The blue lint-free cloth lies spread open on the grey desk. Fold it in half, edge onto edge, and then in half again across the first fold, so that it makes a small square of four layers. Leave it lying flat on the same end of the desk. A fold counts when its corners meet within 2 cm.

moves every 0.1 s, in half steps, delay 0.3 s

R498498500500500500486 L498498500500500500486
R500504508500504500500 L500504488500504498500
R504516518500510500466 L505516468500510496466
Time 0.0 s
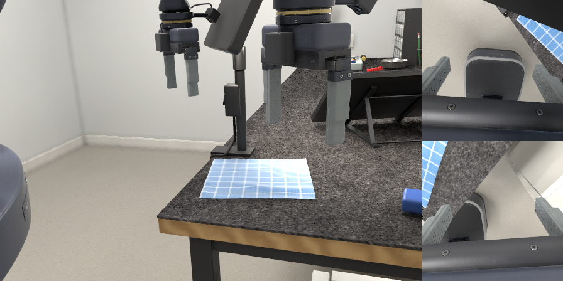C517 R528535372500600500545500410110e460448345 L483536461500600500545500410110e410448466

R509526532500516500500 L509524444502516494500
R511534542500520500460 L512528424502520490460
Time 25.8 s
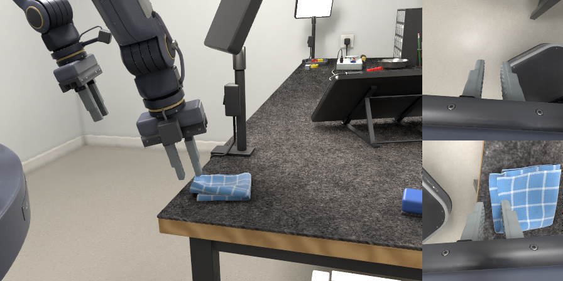C517 R488564417522597512597479492028e454445368 L438548461530595507488511401021e368436471

hold
hold
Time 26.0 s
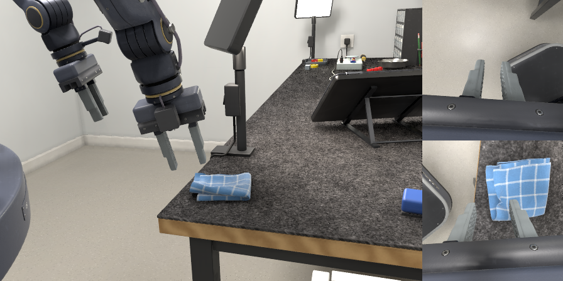C517 R488560415522597513597479492057e452443363 L438548461530595507488511401021e368436471

hold
hold
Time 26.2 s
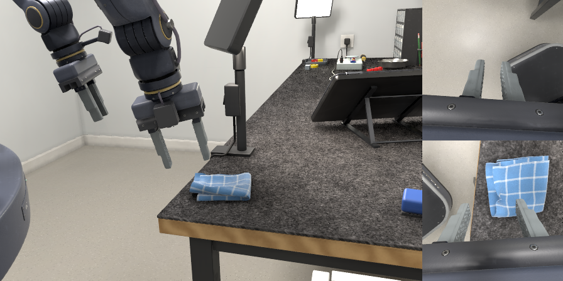C517 R488559414522597512598479492059e452443363 L438548461530595507488511401021e368436471

R498500500498482500500
R500500500494464502504
R504502502490448502500
R506504504490438502500
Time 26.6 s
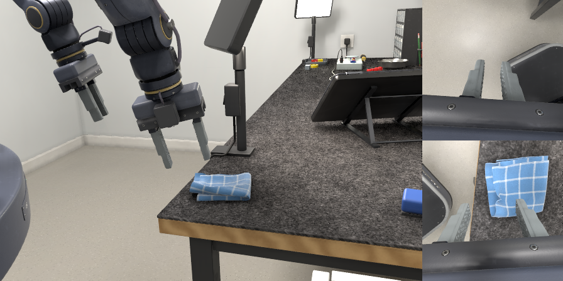C517 R488559415521597512598479493059e452443362 L438548461530595507488511401021e368436471

R506506504488430502500
R508506502488428504500
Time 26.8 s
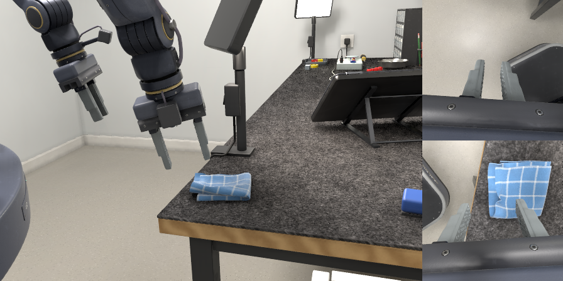C517 R488560415519597513598480505059e454443361 L438548461530595507488511401021e368436471

R508508504488428504500
R510510506488428502500
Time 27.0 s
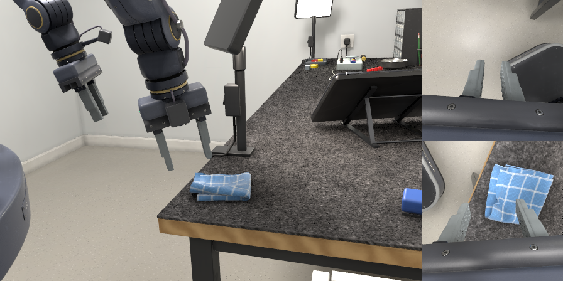C517 R489560415515598513593482533063e459447358 L438548461530595507488511401021e368436471

R508510506488430502500
R508510504488430502503
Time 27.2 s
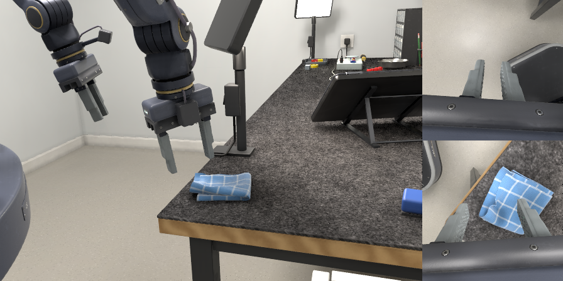C517 R489561415511599512584484551063e461448357 L438548461530595507488511401021e368436471

R508510504488432502500
R506510504490438502500
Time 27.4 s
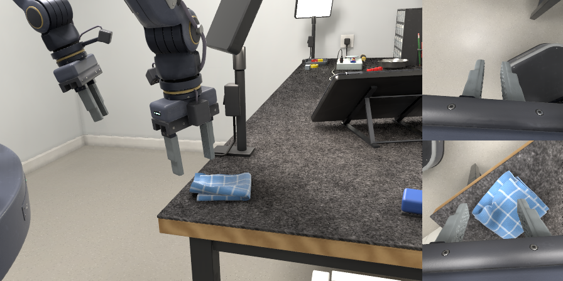C517 R491562416506599509563489577063e467453357 L438548461530595507488511401021e368436471

R502510502490448502500
R500510500494460502495
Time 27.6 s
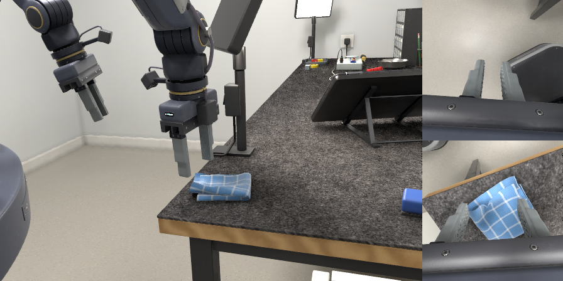C517 R492563417503600506542493590063e470456357 L438548461530595507488511401021e368436471

R500518500496478502500
R498530498
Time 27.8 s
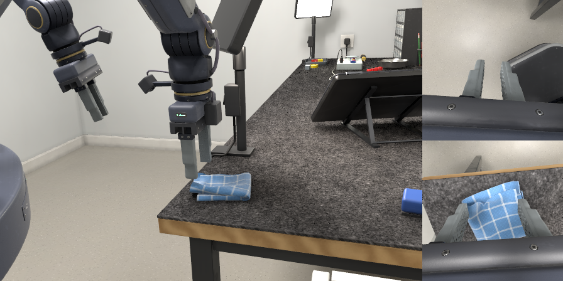C517 R493565417501600503521497598066e472458358 L438548461530595507488511401021e368436471

R498530498500500500505
R498524500
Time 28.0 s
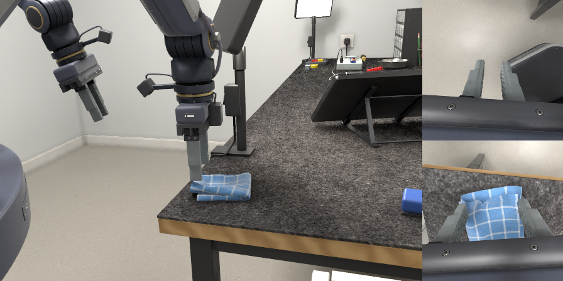C517 R493565417500600501511499599066e473459358 L438548461530595507488511401021e368436471

R500512500
R502506498
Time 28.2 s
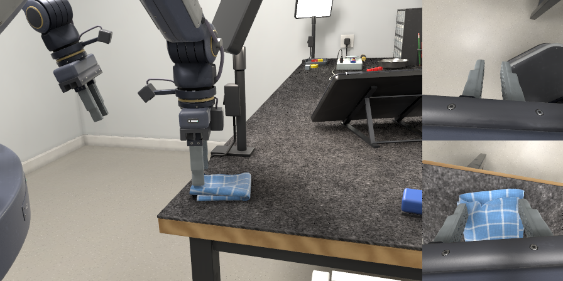C517 R493570417499600500508500600062e475461360 L438548461530595507488511401021e368436471

R506500498
R510500498
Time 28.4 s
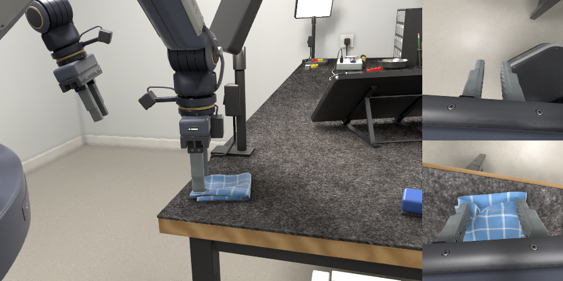C517 R493572417499600500508500600061e476462360 L438548461530595507488511401021e368436471

R510498498
R510498496
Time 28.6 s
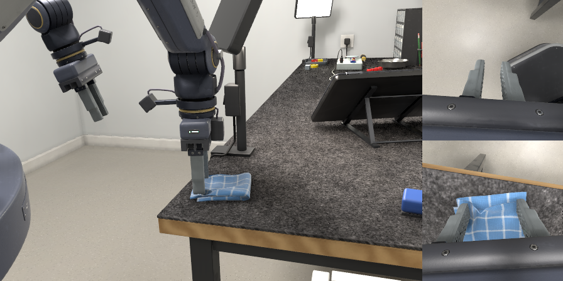C517 R493572417499600500508500600061e476462360 L438548461530595507488511401021e368436471

R506498498
R504500498
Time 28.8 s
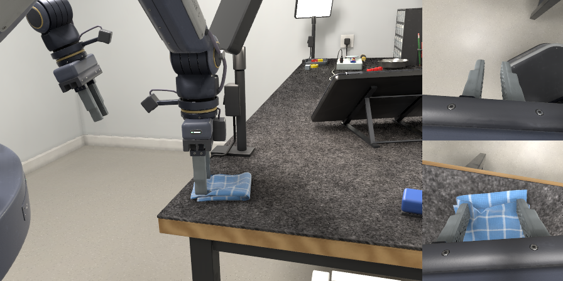C517 R494572417499600500508500600061e476463360 L438548461530595507488511401021e368436471

hold
hold
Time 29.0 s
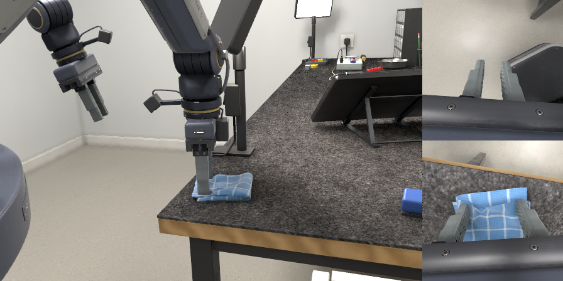C517 R495572417499600500508500600061e476463360 L438548461530595507488511401021e368436471

R498488500
R498474500
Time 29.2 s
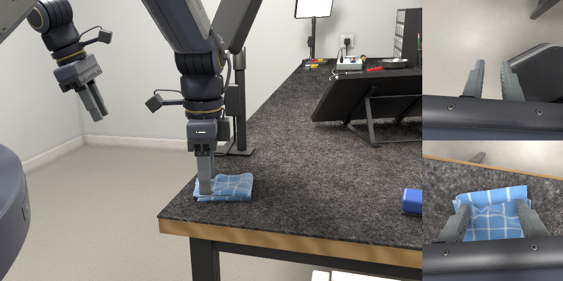C517 R496572417499600500508500600061e477463360 L438548461530595507488511401021e368436471

R496450500
R494438500
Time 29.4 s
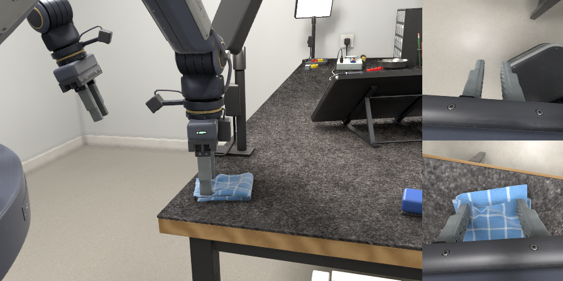C517 R496572417499600500508500600061e476463359 L438548461530595507488511401021e368436471

R494454500
R496482500
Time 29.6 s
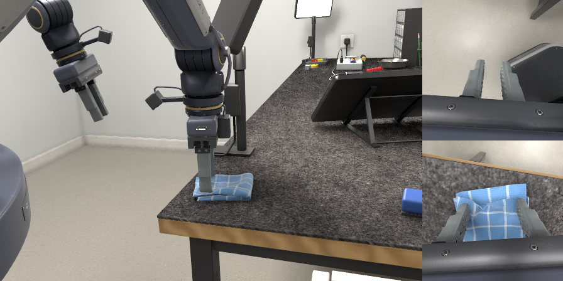C517 R496569417500600500508500600061e475461358 L438548461530595507488511401021e368436471

hold
hold
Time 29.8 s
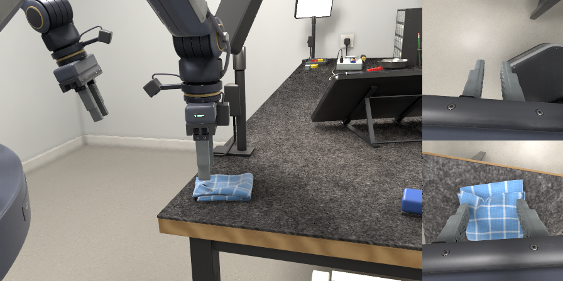C517 R495562417500600500508500600061e472458356 L438548461530595507488511401021e368436471

R480504500500508498500
R462512503500514498500
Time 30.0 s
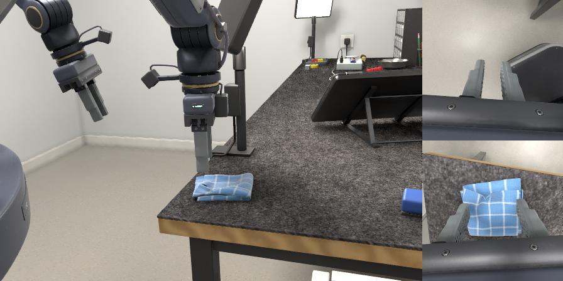C517 R495561417500600500508500600061e472458356 L438548461530595507488511401021e368436471

R454522505500510500500
R456530503
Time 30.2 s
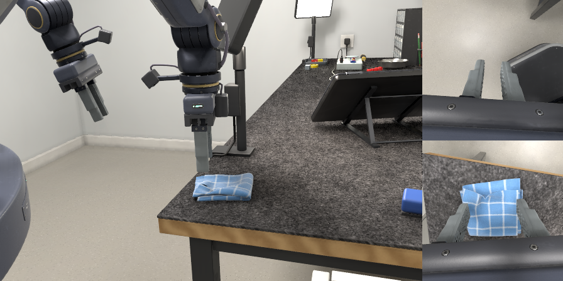C517 R495561417500600500508500600061e472458356 L438548461530595507488511401021e368436471

R466536501
R480536500
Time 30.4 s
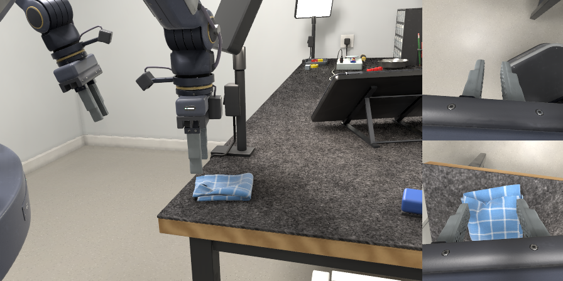C517 R490563417500600500514500599061e471457358 L438548461530595507488511401021e368436471

R488530500
R496522500
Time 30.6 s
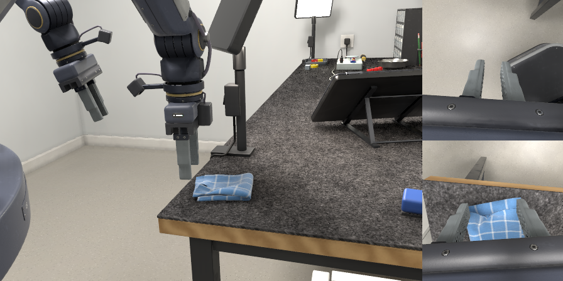C517 R486567418500600500514500599061e472458360 L438548461530595507488511401021e368436471

R502512498
R506506498
